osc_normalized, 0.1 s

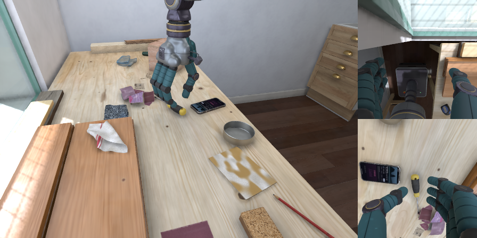R 131 -1040 86, 1 2 -100, 92 39 2, 61, tips 0 -46 232, 37 44 234, 0 44 235, -37 44 234. L 647 -92 237, 0 0 -100, 0 -100 0, 202, tips 0 120 232, 37 -117 234, 0 -117 234, -37 -117 234. Camera 317 -334 480, -22 -79 -58, -97 26 2

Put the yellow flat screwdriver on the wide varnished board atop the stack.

[0.000, -0.007, 0.000, 0.005, 0.007, 0.017, 0.30, 0.000, 0.000, 0.000, 0.000, 0.000, 0.000, 0.000, 0.000, 0.000, 0.000, 0.000, 0.000, 0.000, 0.000, 0.000, 0.000, 0.000, 0.000, -1.00, 0.000, 0.000, 0.000, 0.000, 0.000, 0.000, 0.000, 0.000, 0.000, 0.000, 0.000, 0.000]
